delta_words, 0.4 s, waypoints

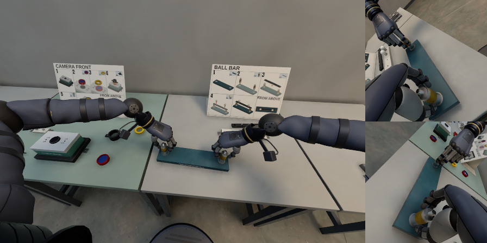R 175 490 285, 0 100 0, -98 0 20, 32, tips 15 23 124, 24 70 125, 6 70 125, -10 40 66, -22 39 60. L -83 491 324, 0 100 0, -98 0 22, 32, tips 15 -23 124, 24 -70 125, 7 -70 126, -10 -40 66, -22 -40 59. Camera 556, 0 71 70, 100 0 0

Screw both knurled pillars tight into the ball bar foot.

R left 2 ccw 29 tipleft 1 open 1t501500500i500501500m500500500r500500500l500500500 L left 1 ccw 28 open 1t500500500i500500500r500500500l500500500
